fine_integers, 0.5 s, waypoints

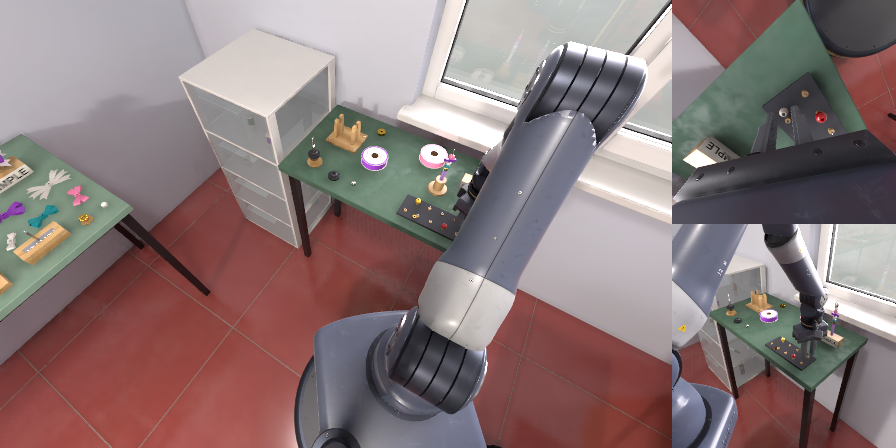R 433 -269 36, 1 0 -100, -52 86 0, 23. Base. Camera 10 145 755, 53 -6 -85, -11 -99 0
43290,-26854,3611,-8439,30199,-12,2265,0,0,0

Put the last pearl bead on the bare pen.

43305,-26854,2192,-8429,30189,-31,2265,-6,1,0
